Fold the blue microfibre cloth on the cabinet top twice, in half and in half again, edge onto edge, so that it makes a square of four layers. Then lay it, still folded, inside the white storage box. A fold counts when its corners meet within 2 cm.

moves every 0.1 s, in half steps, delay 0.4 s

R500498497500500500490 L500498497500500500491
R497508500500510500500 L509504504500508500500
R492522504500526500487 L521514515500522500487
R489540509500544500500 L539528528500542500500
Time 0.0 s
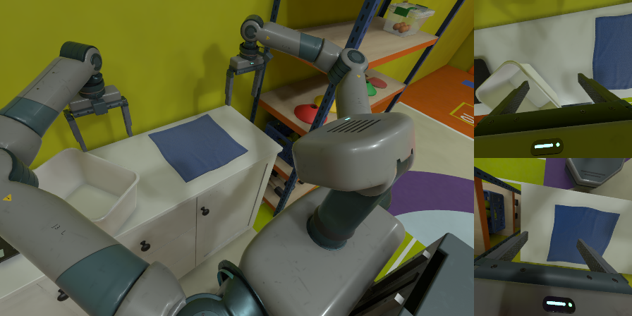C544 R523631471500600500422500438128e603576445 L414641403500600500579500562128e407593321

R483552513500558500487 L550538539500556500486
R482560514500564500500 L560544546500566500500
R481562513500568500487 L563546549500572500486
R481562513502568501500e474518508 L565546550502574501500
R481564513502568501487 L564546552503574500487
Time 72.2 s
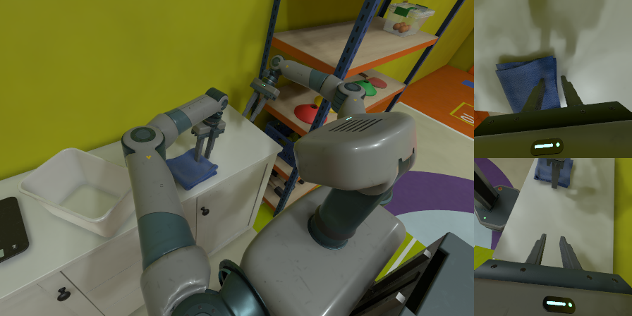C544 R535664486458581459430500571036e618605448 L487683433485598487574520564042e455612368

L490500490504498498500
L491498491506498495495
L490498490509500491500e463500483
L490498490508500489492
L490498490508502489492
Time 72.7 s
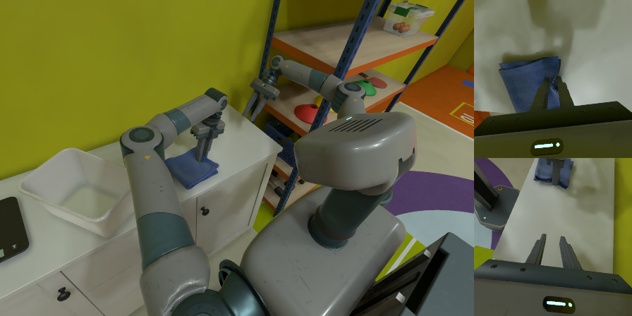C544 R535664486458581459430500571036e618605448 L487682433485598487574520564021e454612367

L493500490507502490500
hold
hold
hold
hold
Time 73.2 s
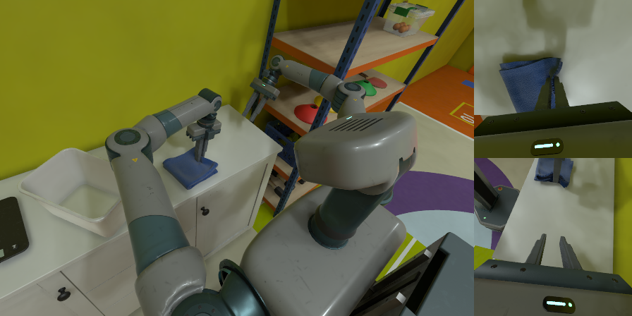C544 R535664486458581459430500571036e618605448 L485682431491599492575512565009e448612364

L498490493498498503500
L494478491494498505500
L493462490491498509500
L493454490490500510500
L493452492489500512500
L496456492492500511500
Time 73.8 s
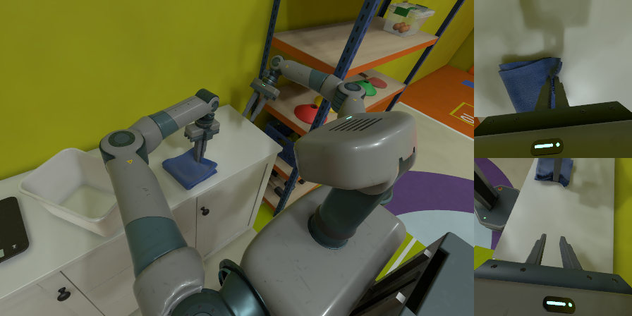C544 R535664486458581459430500571036e618605448 L484681431492599493575511565009e445612362

L498470493494500508500
hold
hold
hold
hold
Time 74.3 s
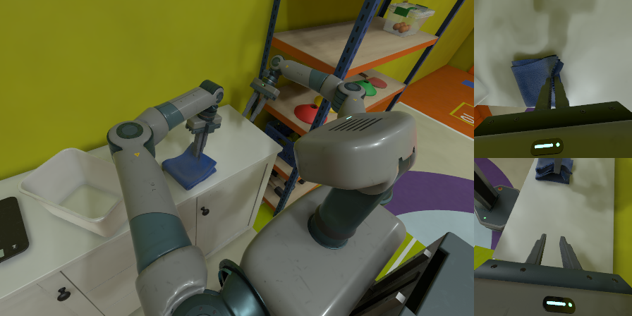C544 R535664486458581459430500571036e618605448 L483673429485598486574520564009e449607365

L502510501509500491500
L503522502517500480500
L505532504524500471500e430540461
L503536502528500466500e418546453
L506536502530500465500
L508532503528500468500
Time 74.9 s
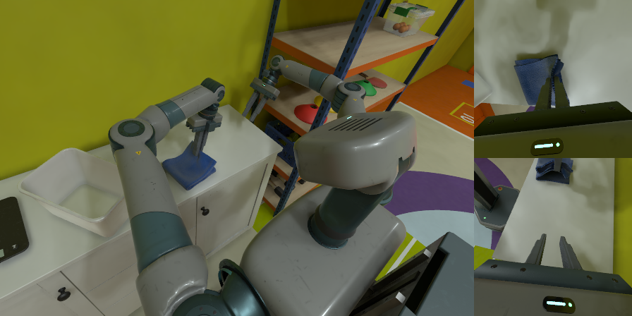C544 R535664486458581459430500571036e618605448 L483672429484598486574521564009e450606365

L508522503519500477500
L509510504511502485513
L509502504505500494500
L508500503
hold
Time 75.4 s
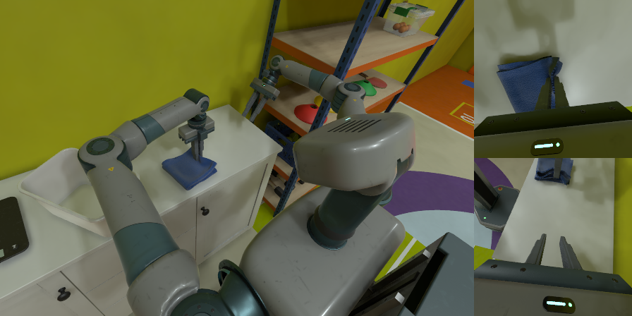C544 R535664486459581459430500571036e618605448 L484680430505600505576493565009e434615355

L503500500
hold
hold
L500502497500500500495
L496502495500500500490
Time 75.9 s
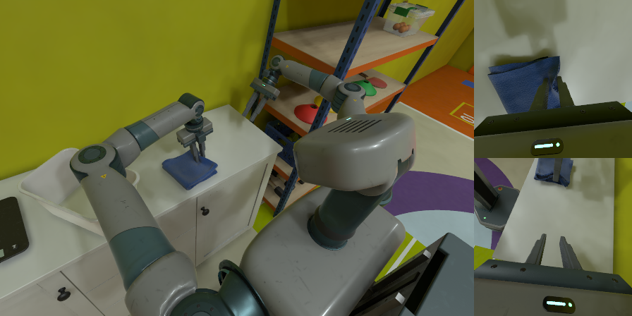C544 R535664486458581459430500571036e618605448 L485681432511599510575485565022e432617353

L495502494500500500490
L493502492500500500494
L493502492500500500495
hold
hold
hold
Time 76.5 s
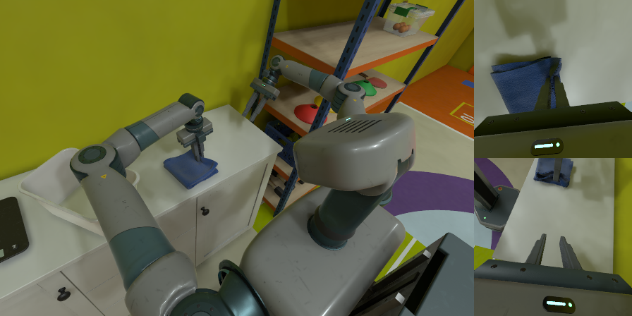C544 R535664486458581459430500571036e618605448 L485681432511599510575485565010e432618353

L499500494
hold
hold
hold
L495484494492500507500
L490466490487500515500
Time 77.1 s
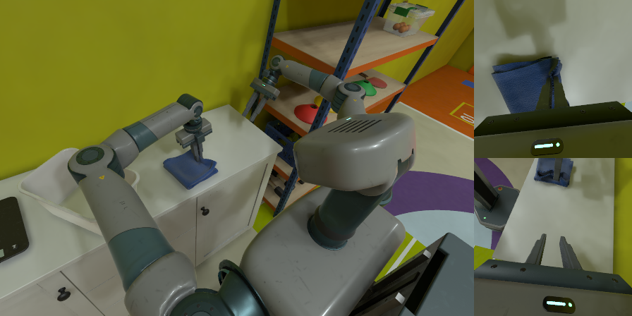C544 R535664486458581459430500571036e618605448 L485681431512599510575485565006e431618353

L485446487479500525500
L481434481477500528500
L475426477476500529500
L468424469478500526500
L457426464479500525500e527430510
L452434457482500521500e516420499
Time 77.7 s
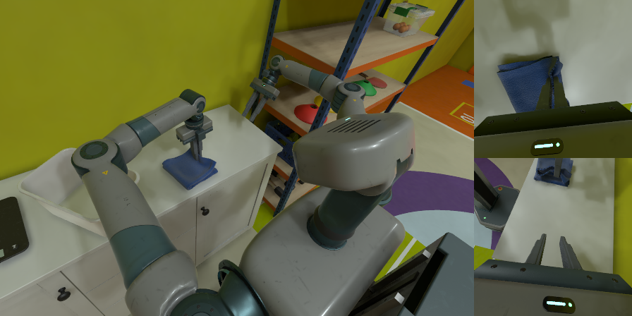C544 R535664486459581459430500571036e618605448 L483677430505600504575493565006e434613355

L447444457485500517500e501426488
L446454455489500512500e488438479
L449464458492500507500e483444475
L456474463495500506500
L470482473
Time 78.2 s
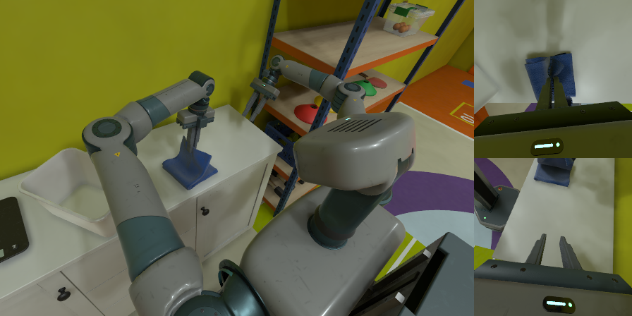C544 R535664486458581459430500571036e618605448 L477663424488599489575516564006e440599359

L485490484
hold
hold
hold
L500498497499500502500
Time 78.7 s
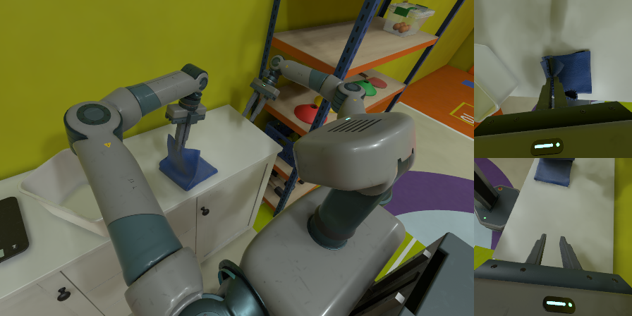C544 R535664486458581459430500571036e618605448 L467656417482597484574524563006e437588354

hold
hold
hold
hold
hold
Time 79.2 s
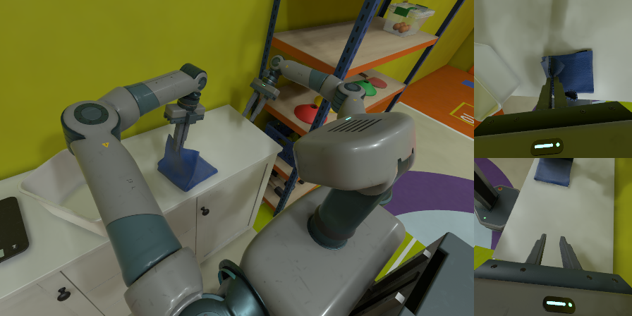C544 R535664486458581459430500571036e618605448 L466656416481597484573525563006e436587353

L508508503499500502500
L517520510
L527532517495500504500
L532540521
L532542524498500503500
L531542522
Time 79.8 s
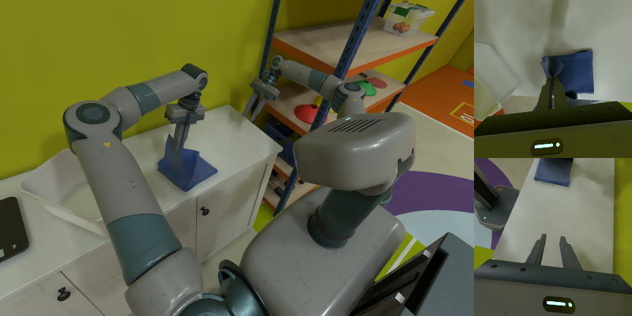C544 R535664486459581459430500571036e618605448 L467657417481597483573526563006e437588354

L529540521503500500500
L530538520504500498500
L527536517505500496500
L525534516506500495500
L521532515508500493500
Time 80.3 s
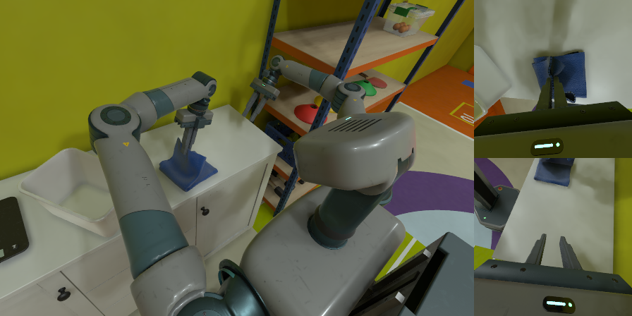C544 R535664486459581459430500571036e618605448 L473665422479596481573528563006e444593360

L519528511506500492500e505522506
L514518508505500494500e505510504
Le505508504
hold
hold
